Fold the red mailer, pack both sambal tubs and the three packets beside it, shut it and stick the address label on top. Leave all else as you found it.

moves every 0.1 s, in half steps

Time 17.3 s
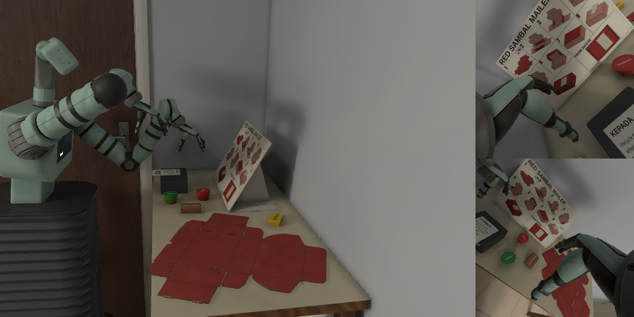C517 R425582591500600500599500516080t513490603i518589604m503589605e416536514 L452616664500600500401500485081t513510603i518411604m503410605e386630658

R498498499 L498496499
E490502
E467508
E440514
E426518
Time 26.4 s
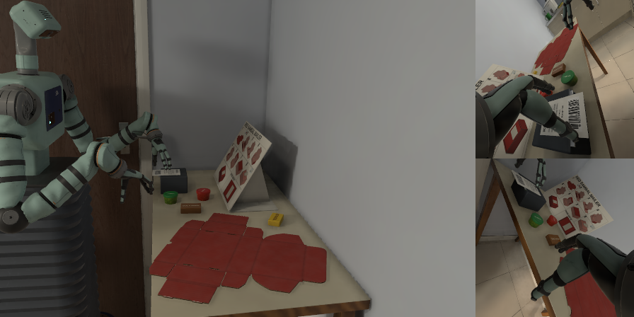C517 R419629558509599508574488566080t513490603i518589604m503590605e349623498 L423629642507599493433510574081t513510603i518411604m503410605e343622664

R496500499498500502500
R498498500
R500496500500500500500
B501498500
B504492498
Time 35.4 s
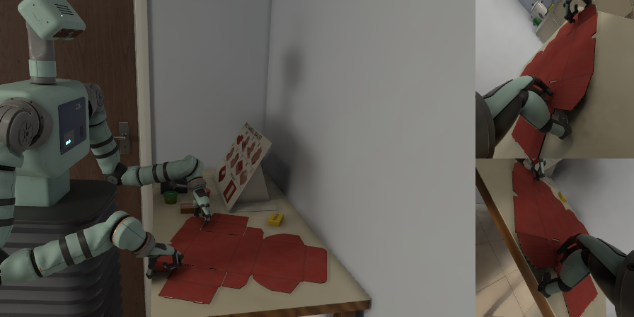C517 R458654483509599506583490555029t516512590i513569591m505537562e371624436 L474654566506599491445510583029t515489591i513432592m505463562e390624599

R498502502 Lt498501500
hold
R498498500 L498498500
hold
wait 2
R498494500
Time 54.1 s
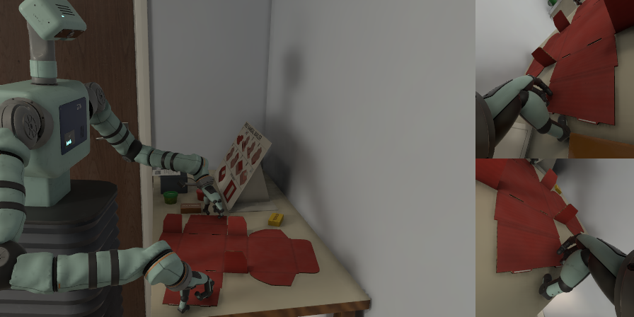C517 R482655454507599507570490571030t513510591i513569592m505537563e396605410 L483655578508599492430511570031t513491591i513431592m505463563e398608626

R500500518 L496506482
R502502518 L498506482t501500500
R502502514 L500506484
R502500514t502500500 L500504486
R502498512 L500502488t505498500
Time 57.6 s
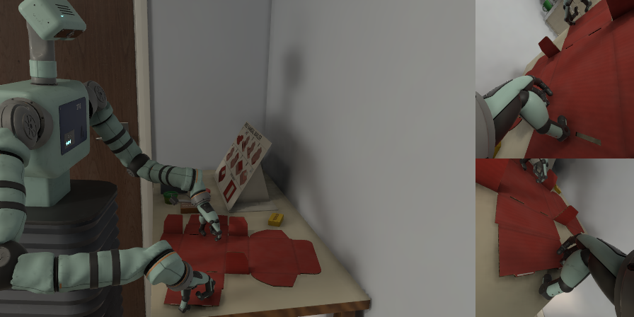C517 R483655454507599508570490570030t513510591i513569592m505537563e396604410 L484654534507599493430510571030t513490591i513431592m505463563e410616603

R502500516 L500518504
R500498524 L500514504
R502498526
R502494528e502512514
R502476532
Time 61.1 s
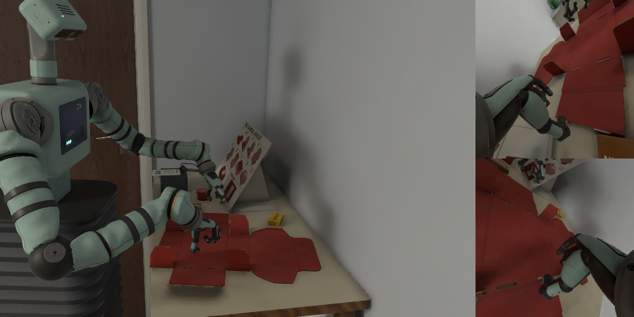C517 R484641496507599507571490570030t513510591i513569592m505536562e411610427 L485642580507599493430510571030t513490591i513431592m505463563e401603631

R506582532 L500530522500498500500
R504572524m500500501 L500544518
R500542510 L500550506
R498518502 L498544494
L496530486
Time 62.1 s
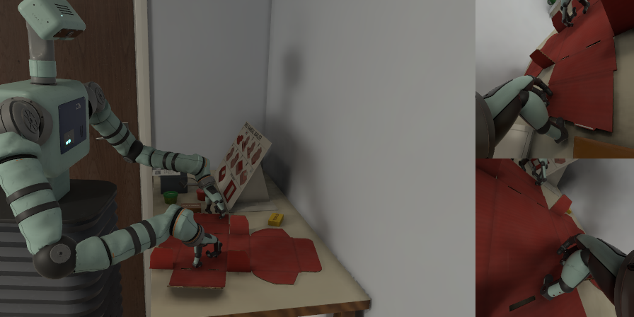C517 R485654501507600507571490570029t511510591i513569592m505536563e410614434 L484655577507600493430510571031t509491591i513431592m505463563e400609625

Rt502499500 L500460466
Rt503499500 L498446458t505499499
Rt504499500 L498442446
Rt505498500 L498452436t506498499
L498466432t506498499
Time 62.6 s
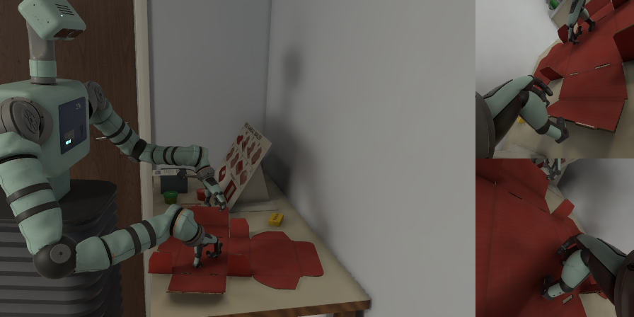C517 R485654501507600507571490570029t511510591i513569592m505536563e410614434 L485643566507599493430510571031t510491591i513431592m505463563e404607624

Rt505498500 L496476430
Rt505499500 L496486438t507498499
Rt505499500 L498492502e496502500
Rt505499500 L498496570e474488536
L500502598t501500499
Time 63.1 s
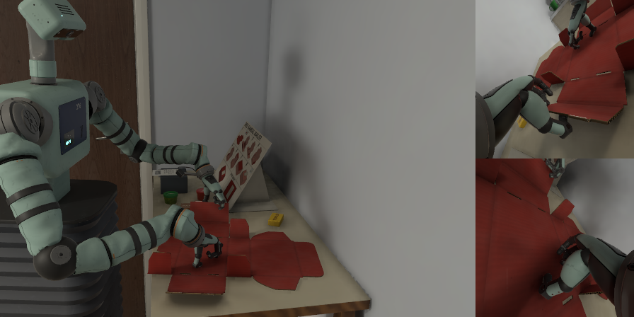C517 R485654500507600507571490570029t513510591i513569592m505536563e410614434 L484640566507599493430510571029t517488590i513431592m505463563e405608623

L500504592
Rt503498500 L500504562t498501500
L502500532t497502500
Lt497502500
hold
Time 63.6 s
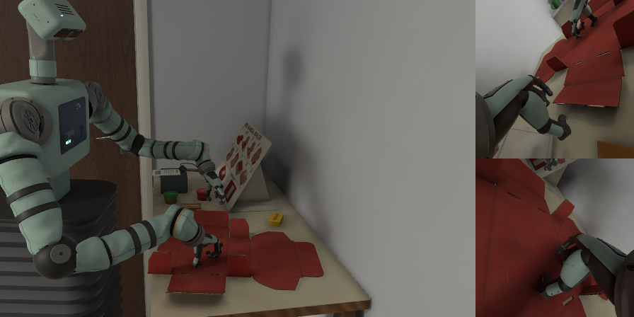C517 R485654500507600507571490570029t514510591i513569592m505536563e410614434 L484641578507599493430510570030t514490591i513431592m505463563e401604630

Rt501498501 L498498500
Lt499500500
hold
hold
Rt501498500 L500498498
Rt500498500 L502498498
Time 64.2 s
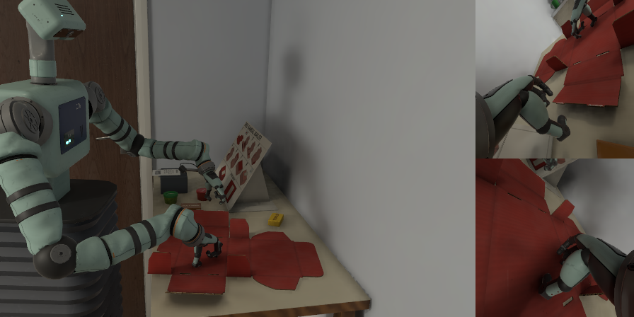C517 R485654501507600507571490570030t514510591i513569592m505536563e410614434 L484641578507599493430510570030t513490591i513431592m505463563e401604630

hold
hold
L498498498
hold
R496486500502498500500 L494492494500512498500
R494448504500494500500 L488480488498534496500
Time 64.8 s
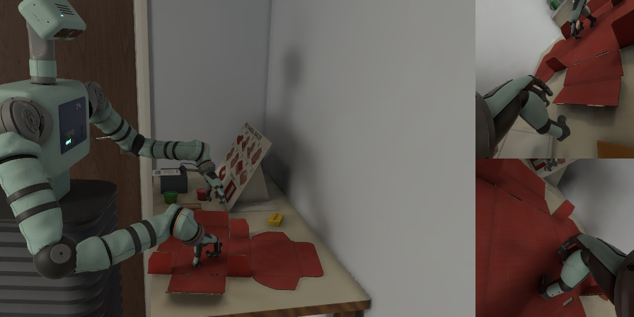C517 R484654501507600507570490570031t513509591i513569592m505536563e410614433 L484641577508599493432511573030t513490591i513431592m505463563e401604630

R492424512498484502500t499500500 L484472484496548494500
R484434524494466504500t499501500 L482468482494552492500e518488502
R480450534492456506500 L480468480494550492500
R480458534490454508500t500501500e552466510 L482470482496548494500
R484466526492464506500 L486476486496538496500
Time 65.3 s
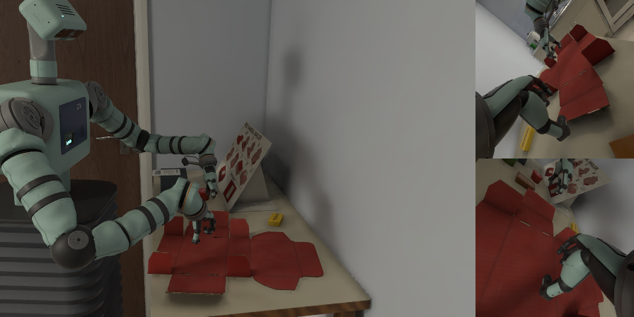C517 R481638507502600502546498589030t513509591i513569592m505536563e422605432 L480634572509598485472517595030t513490591i513431592m505463563e406600631

R490480516496478504500 L492484492498522498500
R494488506 L494492494500510498500
R496494502500496502500
R496496500
hold
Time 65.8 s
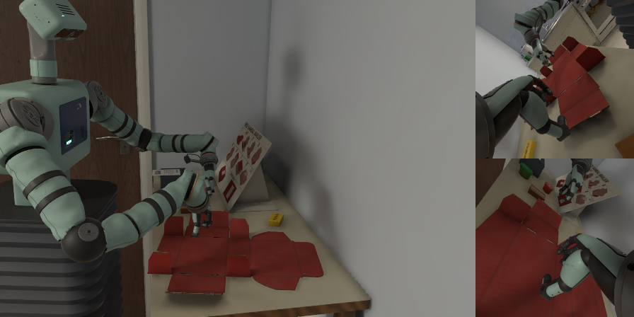C517 R479636509499600500537500593030t513510591i513569592m505536563e425603433 L479632571509598483483518597030t513490591i513431592m505463563e408599631

hold
Lt500501501i500499501
Lt501504506i500495507m499500509
L498496500t502510511i502487512m499489528
Lt499516512i504484511m498463540
Lt499516507i504488506m499451533
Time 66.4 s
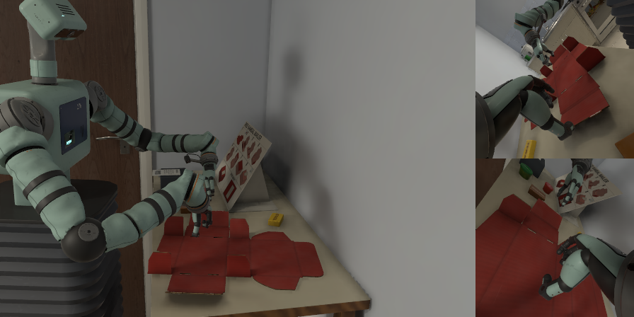C517 R479636510499600500537500593030t513510591i513569592m505536563e425603433 L479632571509598483483518597059t513502603i515415604m504446597e408598631

Lt499511502m499462516
Li502497500m500478502
Lt500503500m500489500
Lm500493500
hold
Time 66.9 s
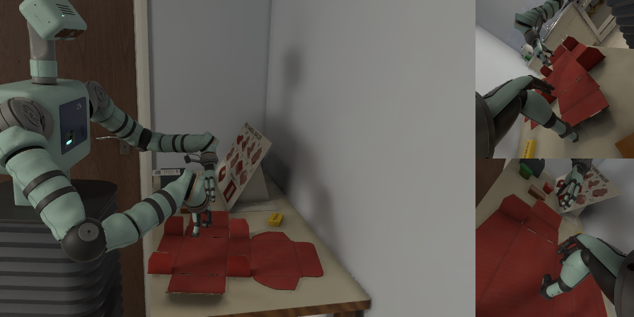C517 R479636510499600500537500593030t513510591i513569592m505536563e425603433 L479632571509598483483518597081t513511603i518411604m503411605e408598631

Ri500501501
Rt501497506i500505507m500501509
Rt502490511i502513512m499508526
Rt499484512i504516511m498532540
Rt499484507i504512506m499551533
Rt499490502i504505501m499546517
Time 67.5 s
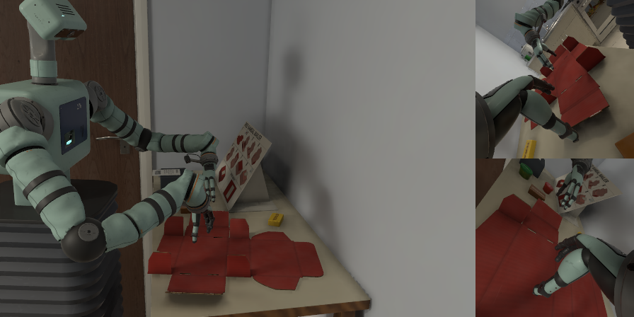C517 R479636509499600500537500593073t513493604i516587605m503571605e425603433 L479632571509598483483518597081t513511603i518411604m503411605e408598631

Ri502503500m500524503
Rt500497500m500511500
hold
Rm500504500
Lt500497501i500501500
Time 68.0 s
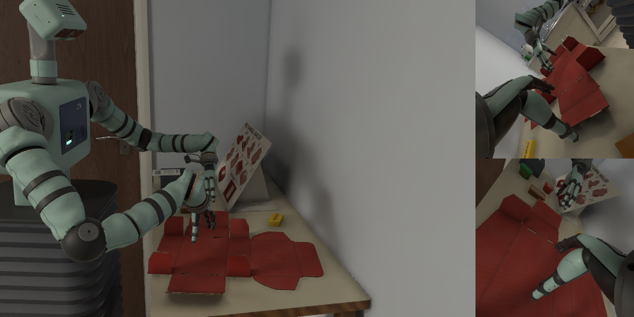C517 R479636510499600500537500593080t513489603i518590604m503590606e425603433 L479632571509598483483518597081t513511603i518411604m503411605e408599631

R490516510492494502500 L502520500494500500500t500489501i500506501m500506500
R474548526480482506500 L508554502484500502500t500485501i500511501m500512500
R476558528482482506500 L506572500480500502500i500510500
R488550514 L502572494484500500500t500495500m500511500
R494536502498498500500 L498550478t500494500i500507499m500510500
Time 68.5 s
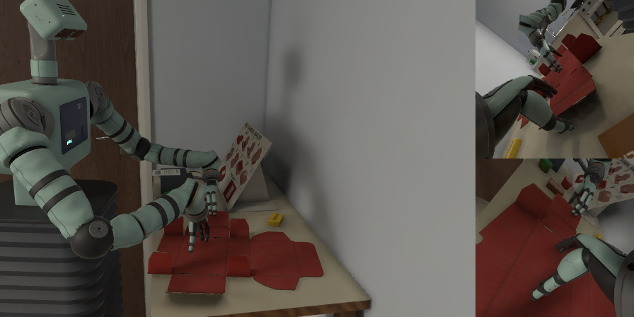C517 R475648514496599489527512596080t513489603i518590604m503590605e427605439 L481648570508595470483531594060t513496604i518425606m503424605e406606624

R496524498 L496520458502498498500t500494500i500503500m500505500
R496512498 L494490452520500498500t500489500i500508500m500508500
L490468456540500500500i500508500m500507500
L490470470538500500500t500501500i500504500m500505500
R500504498 L496484486i500505500m500505500
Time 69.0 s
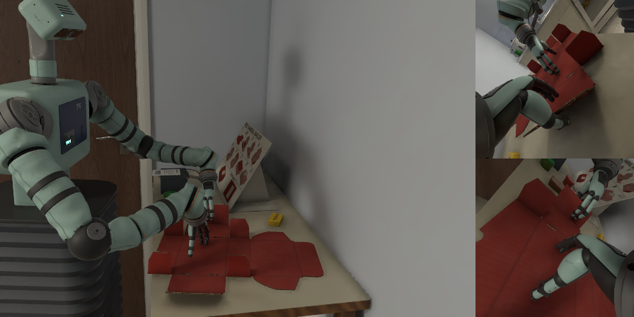C517 R475650514497599490527511596080t513490603i518590604m503590605e426606440 L479645561509599491483510598042t512488604i517434606m503434606e411604623

L498494496504500500500i500505500m500505500
R498504498m501499501 Lm500506500
Li500506500m500506500
Li500506500m500506500
Li500506500m500506500
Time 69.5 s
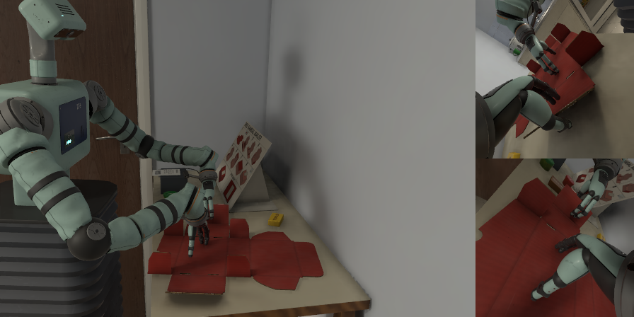C517 R475650514498599490527510596080t513489603i518590604m503590605e426606440 L479645561508599493483508598039t512493604i517442606m504442606e412603623

Li500506500m500506500
Li500506500m500506500
Li500506500m500506500
Li500506500m500506500
Li500506499m500506499
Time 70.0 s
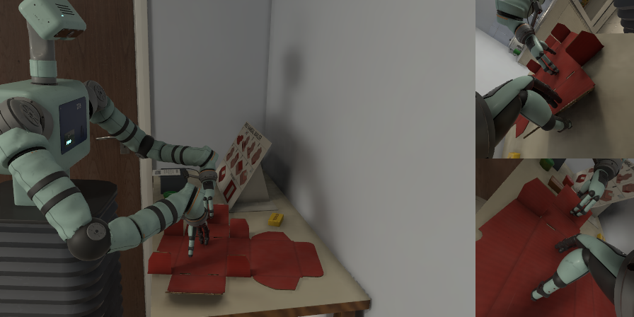C517 R475650514498599490527510596080t513489603i518590604m504590605e425606440 L479645561508599493483508598030t512493604i517450606m504451606e411603623

Li500507499m500506499
Li500506500m500506500
hold
Lt500494500i500501500m500499500
Lt501485499i500505497m500501498
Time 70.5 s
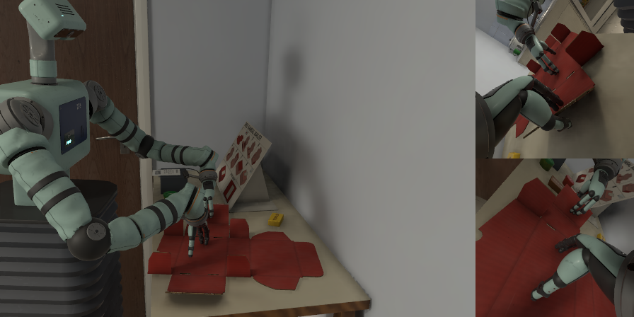C517 R475650514498599490527510596080t513489603i518590604m504590605e425606440 L479645561508599493483508598022t512491604i517457605m504457605e411603623

Rm500500501 Lt502473495i499511493m500504496
Lt503465489i499517489m501509494
Lt503472490
Lt502482494i499514494m500510497
Lt502482494i499514494m499510497
